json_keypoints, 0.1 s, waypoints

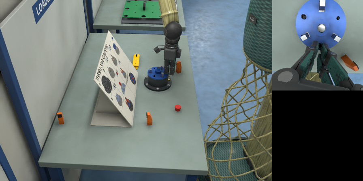R 476 -180 87, 0 0 -100, -45 -89 0, 9. Base. Camera 821 990 944, -11 -77 -63, -99 15 0
{"arm": {"points": [476.3, -180.0, 207.5, 482.4, -167.6, 87.4, 469.5, -193.4, 87.5]}, "base": [0.0, 0.0, 0.000]}

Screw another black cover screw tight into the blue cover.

{"arm": {"points": [477.1, -178.9, 206.2, 483.0, -171.0, 86.2, 470.5, -186.6, 86.3]}}
